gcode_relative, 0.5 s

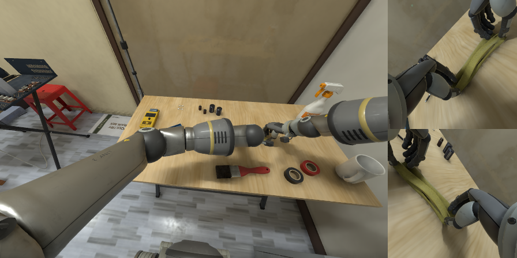R 683 -302 24, 0 0 -100, 90 44 -1, 15, tips 13 26 105, 18 53 105, 3 53 105, -11 54 102, -23 55 92. L 641 -159 27, 0 0 -100, -100 -1 0, 15, tips 12 -26 104, 18 -53 105, 3 -53 106, -11 -54 102, -23 -55 92. Camera 280 8 526, 64 6 -76, 10 -99 0

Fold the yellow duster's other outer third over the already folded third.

T1 G91 G1 X-0.8 Y0.3 Z-3.6 A0.0 B0.0 C0.0 S13.0
T1 M100 (thumb) 0.0 1.5 0.2
T1 M100 (middle) 0.0 -1.8 0.0
T1 M100 (ring) 0.0 -0.9 0.0
T1 M100 (little) -0.1 -1.8 0.0
T2 G91 G1 X-0.2 Y-0.5 Z-3.2 A0.0 B0.0 C0.0 S11.7
T2 M100 (thumb) -0.2 -1.8 -0.3
T2 M100 (index) 0.0 1.9 0.0
T2 M100 (middle) 0.0 2.4 0.5
T2 M100 (ring) 0.0 0.9 0.0
T2 M100 (little) -0.1 1.0 0.0
